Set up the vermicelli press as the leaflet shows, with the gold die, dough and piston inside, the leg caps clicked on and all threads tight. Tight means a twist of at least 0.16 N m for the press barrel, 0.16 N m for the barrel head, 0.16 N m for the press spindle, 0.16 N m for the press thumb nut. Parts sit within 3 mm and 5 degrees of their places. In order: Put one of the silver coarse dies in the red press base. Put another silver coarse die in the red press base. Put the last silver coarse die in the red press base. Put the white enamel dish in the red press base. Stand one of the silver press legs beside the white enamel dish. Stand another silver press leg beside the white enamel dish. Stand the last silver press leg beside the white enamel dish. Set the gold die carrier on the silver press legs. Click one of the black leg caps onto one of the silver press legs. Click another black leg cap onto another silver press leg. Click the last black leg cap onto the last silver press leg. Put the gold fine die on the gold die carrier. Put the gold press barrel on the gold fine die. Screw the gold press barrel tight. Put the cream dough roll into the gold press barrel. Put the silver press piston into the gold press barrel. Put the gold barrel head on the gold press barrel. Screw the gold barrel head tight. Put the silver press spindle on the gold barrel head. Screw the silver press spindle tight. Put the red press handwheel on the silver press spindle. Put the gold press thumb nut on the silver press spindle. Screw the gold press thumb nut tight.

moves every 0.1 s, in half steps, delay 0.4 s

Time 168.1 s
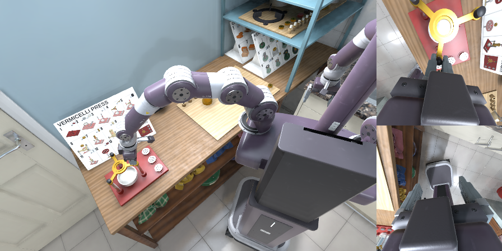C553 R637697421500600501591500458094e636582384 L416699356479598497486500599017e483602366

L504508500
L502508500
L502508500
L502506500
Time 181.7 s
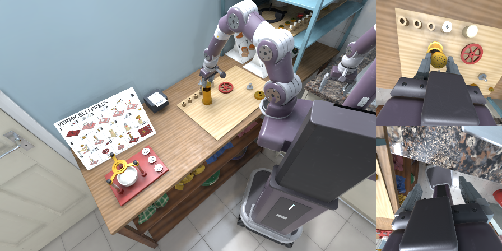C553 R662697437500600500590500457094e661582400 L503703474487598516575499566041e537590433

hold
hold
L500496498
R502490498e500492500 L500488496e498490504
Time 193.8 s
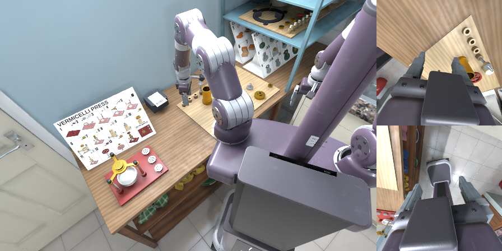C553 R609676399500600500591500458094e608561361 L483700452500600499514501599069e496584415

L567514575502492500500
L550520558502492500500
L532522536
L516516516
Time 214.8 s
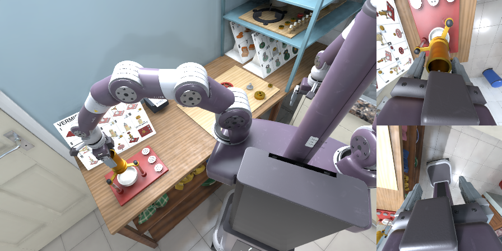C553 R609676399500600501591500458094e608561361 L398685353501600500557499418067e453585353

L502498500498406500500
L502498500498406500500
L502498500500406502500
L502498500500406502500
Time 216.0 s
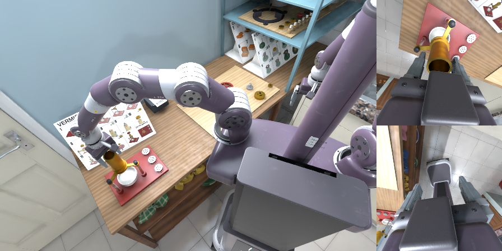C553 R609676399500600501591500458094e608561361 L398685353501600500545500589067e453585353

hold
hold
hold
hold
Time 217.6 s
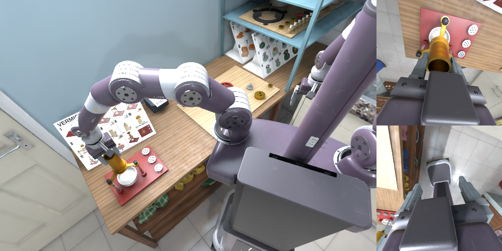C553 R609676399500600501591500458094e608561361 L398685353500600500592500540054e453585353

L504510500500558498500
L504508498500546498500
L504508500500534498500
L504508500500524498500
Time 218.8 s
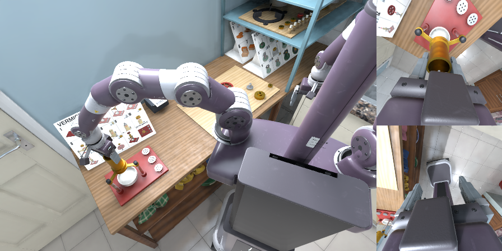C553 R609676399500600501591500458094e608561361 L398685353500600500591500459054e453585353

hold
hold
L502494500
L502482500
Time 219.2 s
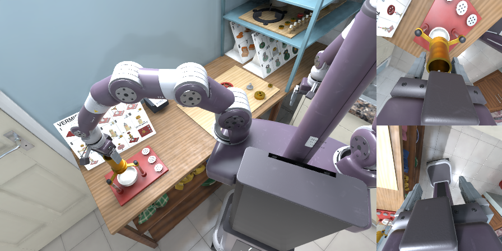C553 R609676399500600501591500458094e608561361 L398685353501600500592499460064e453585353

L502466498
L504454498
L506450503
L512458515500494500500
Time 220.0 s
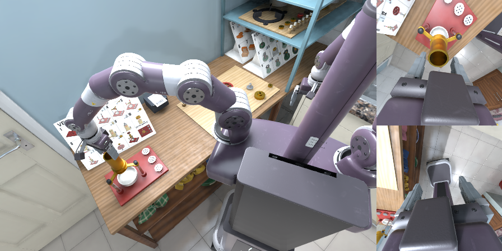C553 R609676399500600501591500458094e608561361 L399674354501600500592499462064e457578354

L556522578502464498495
L556524576502464498500
L554524576500466500494
L556526578502466500500
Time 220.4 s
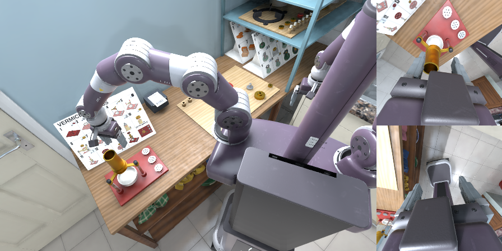C553 R609676399501600500591500458094e608561361 L410675370500600500599500486067e462573361

L556526578502464500500
L554526578502464498500
L556526578502466498500
L554524578502466500500
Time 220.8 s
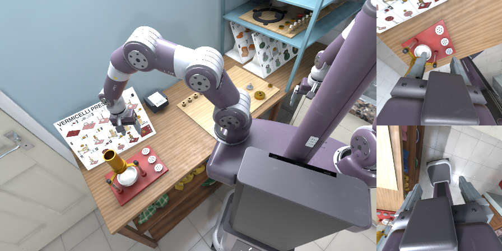C553 R609676399501600501591500458094e608561361 L422681387500600500599500512061e466572371

L554526578502464500503
L556526576502464500500
L556526576502466498495
L553524574502466498500
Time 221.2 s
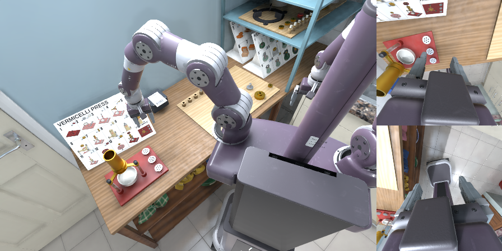C553 R609676399501600500591500458094e608561361 L432686402500600500594500535061e470574381

L549522569502468500500
L539518554502476500500
L527512535502484498500
L512504517502492498500
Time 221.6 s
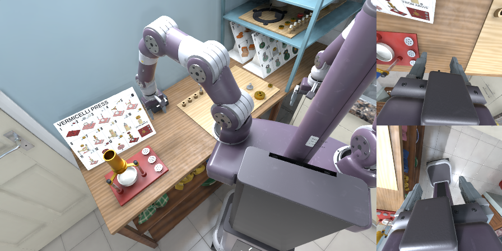C553 R609676399500600500591500458094e608561361 L446692421500600500579500561059e475577393

L504498504502498500500
hold
hold
hold
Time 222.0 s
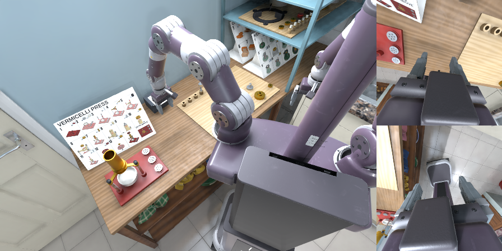C553 R609676399500600500591500458094e608561361 L450695428500600500572500569059e478580399

hold
L500498496
hold
L500498496
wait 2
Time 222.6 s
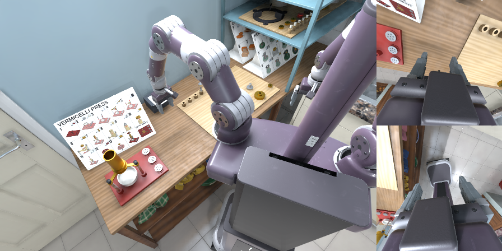C553 R609676399500600500591500458094e608561361 L450695428500600501572499569059e478580399

B501499500
B509496500
B521489499
B530484499
B530484499
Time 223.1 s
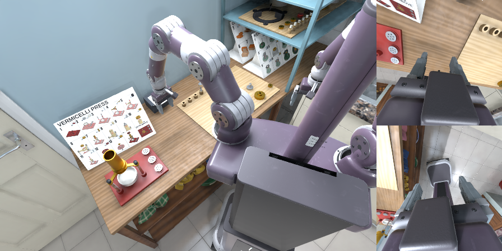C553 R609676399500600500591500458094e608561361 L450695428500600501572499569059e478580399

B521490499
hold
hold
hold
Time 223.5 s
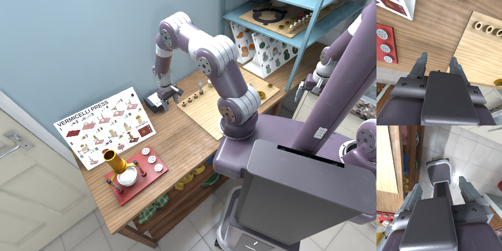C553 R619677407500600500591500458094e618561369 L461695436500600501573500569059e488580406

hold
hold
hold
hold
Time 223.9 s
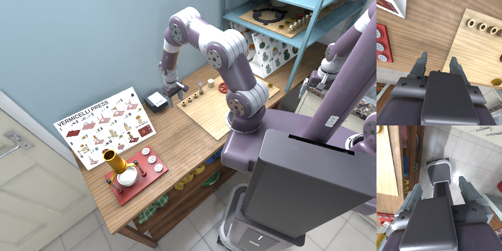C553 R619676407501600501591500458094e619560370 L461695436501600501573499569059e489580407

hold
hold
hold
L515498514500504500500
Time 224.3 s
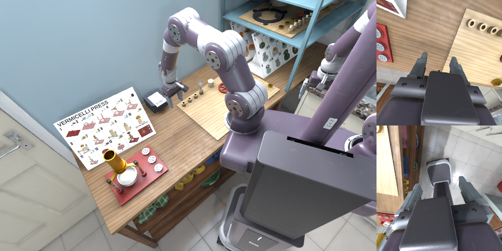C553 R621677408500600500591500458094e620561370 L463695437500600500573500569059e490580408

L528500535500510500500
L542504557500518500500
L553506574500522500500
L558506582502524500500
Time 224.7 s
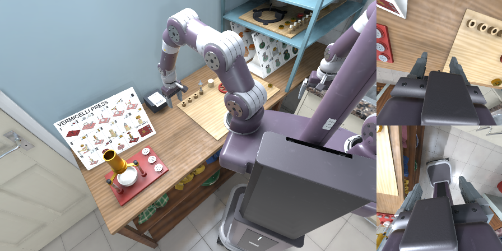C553 R620676408501600500591500458094e619561370 L463695438500600501573499568059e490580409

L561508585502526500500
L563506587502526500500
L563506587502526500500
L563506587506524501500
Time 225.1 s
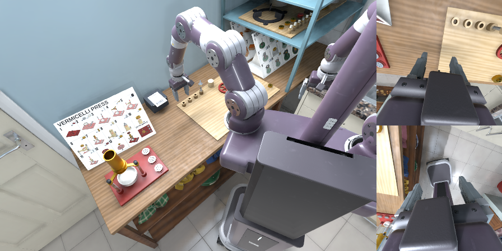C553 R620676408500600500591500458094e619561370 L473696453500600500583500556059e497584418

L561506589510524503500
L561506589514522503500
L561506591518520504500
L561508591520518504500
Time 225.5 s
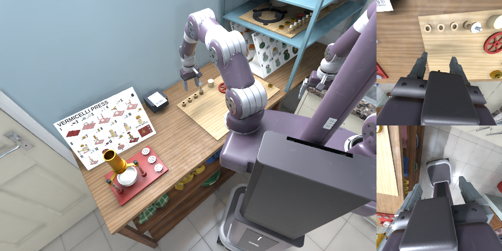C553 R621676408500600500591500458094e619561370 L487699473499600501592500539059e506591428

L561510591520516504500
L559520587520516504500
L554534578518514504500
L540552560518510502500
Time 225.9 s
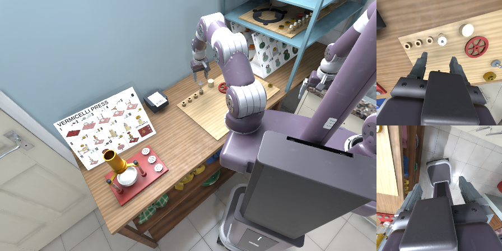C553 R621676408500600500591500458094e619561370 L502701495497599513597500523059e515598434

L526566541516506502500
L512558519512502501500
L505542507508502501500
L502520500
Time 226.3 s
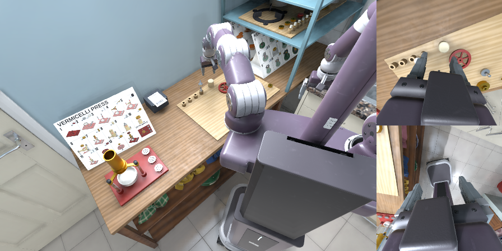C553 R621676408500600500591500458094e619561370 L512709510496597523599500514059e522613440

hold
hold
L500496498
L500500498
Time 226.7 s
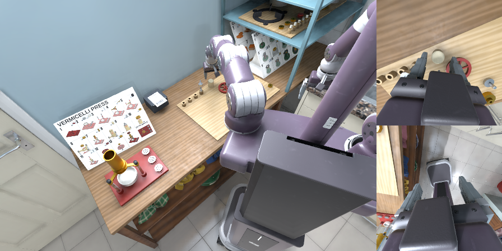C553 R620676408500600500591500458094e619561370 L513719513496596528599500513059e523623440

L498516498502498500500
L498532498
L498534498
L500528498
L500516496
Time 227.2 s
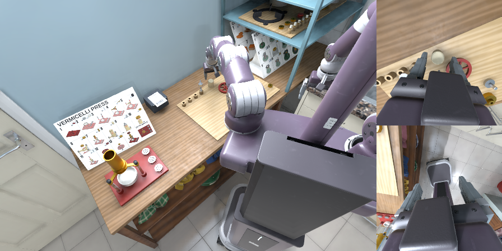C553 R621676408500600500591500458094e619561370 L513720513496596529599500513059e523624440

hold
hold
L502496498500500500470
hold
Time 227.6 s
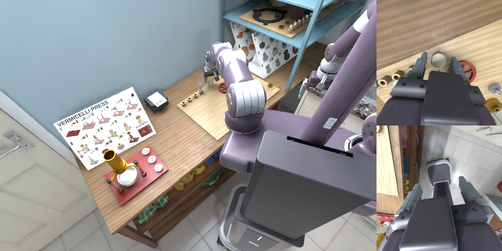C553 R620676408500600500591500458094e619561370 L513727513496596529599500514059e523631440

hold
hold
hold
hold
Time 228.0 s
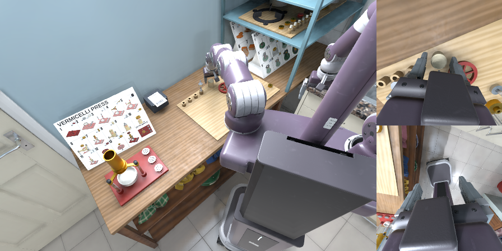C553 R621676408500600500591500458094e619561370 L513727513496596529599500514039e523632440

L499478494
L497454492
L492428483500498500500
L483410472500496500500
L476400463500494500500
L472400457498492500500
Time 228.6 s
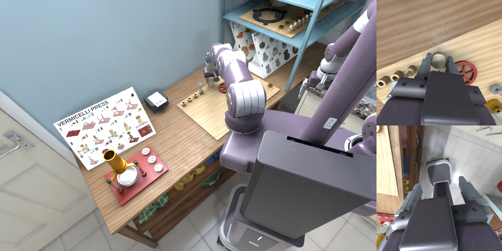C553 R620676408500600500591500458094e619561370 L513725513496595530599500514039e522626440

L465408448498490500500
L458418439498490500500
L449434428498486500500
L442448420498484500500
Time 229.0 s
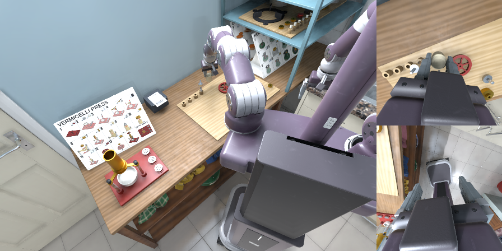C553 R621676408500600500591500458094e619561370 L508706507495595530599500517039e520603436

L439464413498482500500
L437474411498480500500
L437478409498478500500
L435478409498478500500
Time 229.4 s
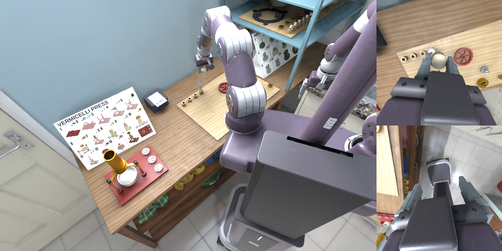C553 R620676408500600500591500458094e619561370 L497689491492595530596500527039e515585426

L435478409498478500500
L437480407498476500500
L435478407498474502500
L435478407498472502500
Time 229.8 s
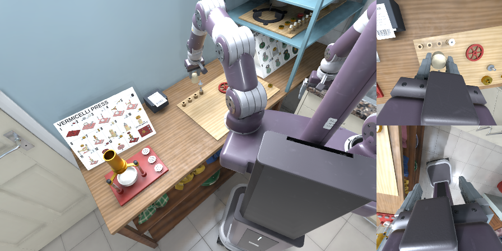C553 R620676408500600500591500458094e619561370 L483684472488595528591499541039e508575416

L435480409500472500500
L435480409500472500500
L433480407498470500500
L436478405498470502500
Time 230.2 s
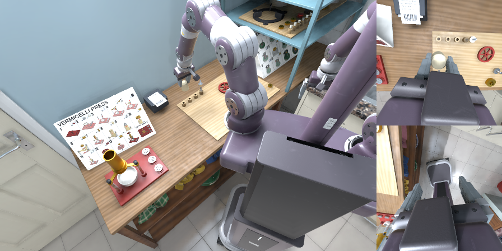C553 R620676408500600500591500458094e619561370 L471680455484595525583500556039e503569405

L436478405498470502500
L435480407498470500500
L435480407498470500500
L436478405498470502500
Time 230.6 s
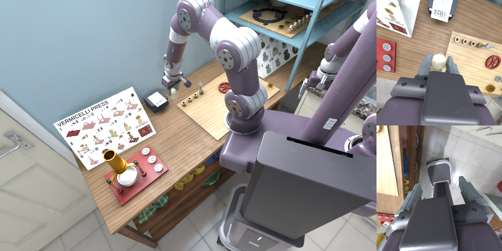C553 R620676408500600500591500458094e619561370 L455676434479595521568499574039e498565394

L436478405500472502500
L437478407500476502500
L437480407498478502500
L438480405498478500500
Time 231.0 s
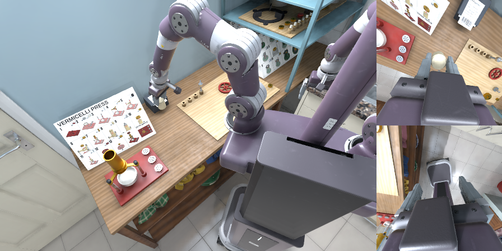C553 R620676408500600500591500458094e619561370 L443672417475596516552499585039e493562385

L437478407498480500500
L437478407498480502500
L437478407498482502500
L439478407500482502500
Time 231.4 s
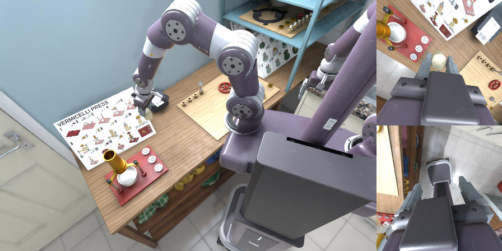C553 R620676408500600500591500458094e619561370 L427668395473596511535499594039e489562376

L439478409500484502500
L439480409498486502500
L439484411498486500500
L444490418498488500500
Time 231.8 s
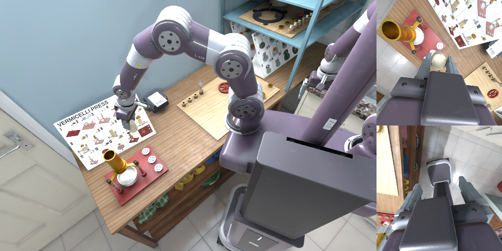C553 R620676408500600500591500458094e620561370 L415664379472596508523499597039e483564367

L460502438500492502500
L476510461
L490506483
hold
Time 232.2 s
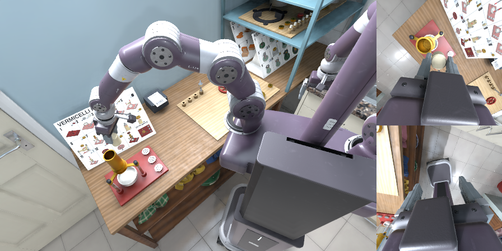C553 R620676408500600500591500458094e620561370 L401661360472596505513499599039e476570359

hold
hold
hold
hold
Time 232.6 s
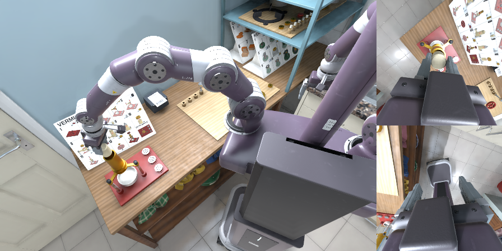C553 R620676407500600501591500458094e620561370 L396663353471596504511499599039e473572357

hold
L504496500
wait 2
L502498500
hold
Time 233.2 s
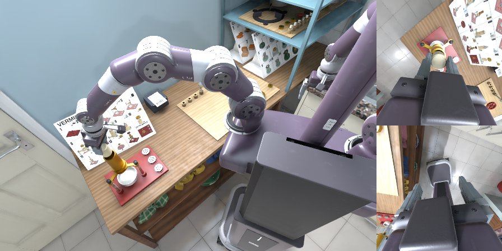C553 R620676408500600501591500458094e619561370 L396663353471596504511499599039e473572357

L502500500
L502504500498500500500
L502508500
L502508500
L502508500500500498500
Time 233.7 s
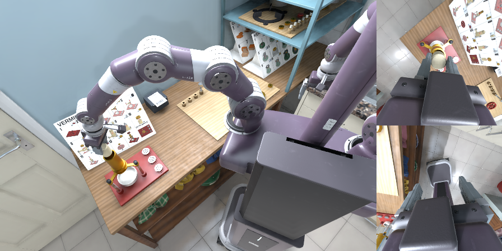C553 R620676408500600501591500458094e619561370 L396663353471596504511500599039e473572357

L502508500
L504508500
L504508498
L502508498
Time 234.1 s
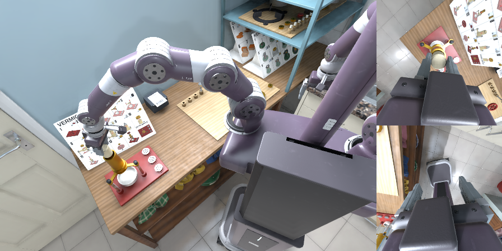C553 R620676408500600501591500458094e619561370 L396665353472596503511500599039e472574357

L502508500
L502508500
L504508500
L504508500
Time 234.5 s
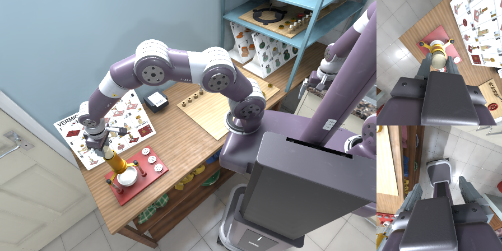C553 R620676408500600501591500458094e620561370 L396667353472596503511500599039e471575357

L502508500
L502508498
L502508498
L504508500
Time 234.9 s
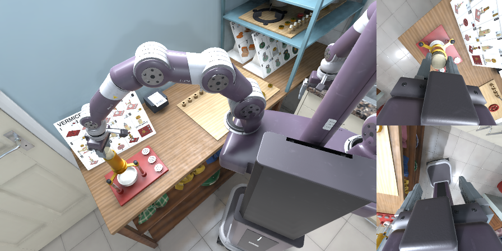C553 R620676408500600501591500458094e619561370 L396670353472596503511500599039e471576357

L502508500
L502508500
L502508500
L504508500
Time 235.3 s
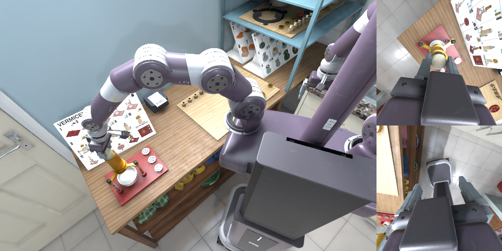C553 R620676408500600501591500458094e619561370 L396672353472596503511500599039e470577357

L504508500
L502504498
hold
L502498500
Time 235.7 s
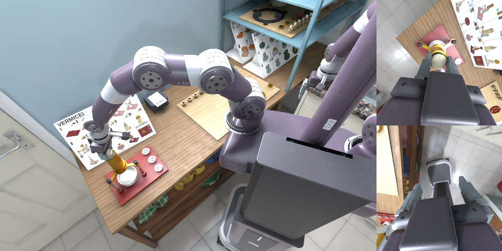C553 R620676408500600501591500458094e620561370 L396675353472596503511500599039e469579357

hold
hold
hold
L502498500500500500514
L502498498500500500512
